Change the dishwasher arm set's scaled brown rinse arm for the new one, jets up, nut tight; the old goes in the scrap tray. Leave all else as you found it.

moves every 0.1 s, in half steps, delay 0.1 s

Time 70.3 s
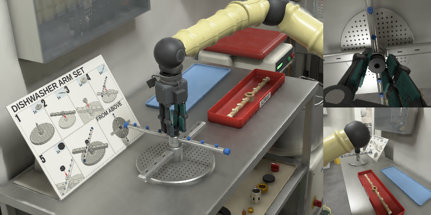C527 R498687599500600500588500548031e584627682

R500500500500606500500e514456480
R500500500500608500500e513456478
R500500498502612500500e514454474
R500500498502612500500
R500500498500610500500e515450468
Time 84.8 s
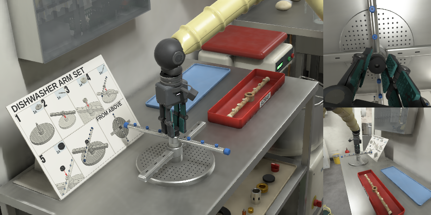C527 R498687599500600499414500450030e596591656

R500500500502610500500
R500500500500610500500e515460420
R500500500502612500500
R500500500502610500500e514468412
R500500500502578500500
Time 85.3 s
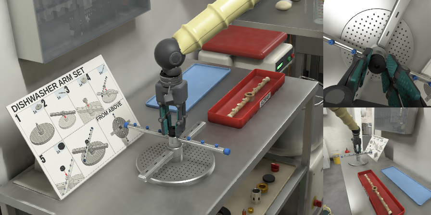C527 R498687599500600499413500550030e601579636

R500500500502532500500
hold
R500500500500500498500
hold
R500500500500500500515
R500500500500500500512
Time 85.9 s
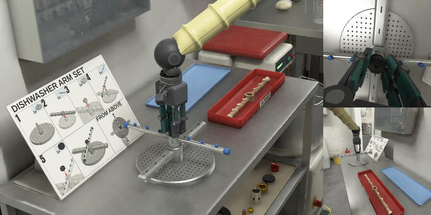C527 R498687599500600500428500570030e602577628

hold
hold
hold
R502500500500468500500
R502500500500424500500e490520562
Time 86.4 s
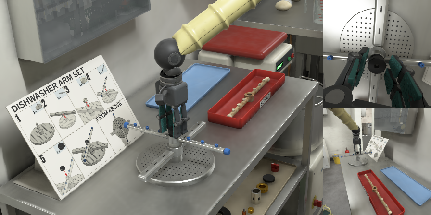C527 R498687599500600500426500567043e602577628

R500500502500400500500
R500500502500394500500e483536582
R500500498500394500500
R500500500500394500500e481544575
R500500500500394500500
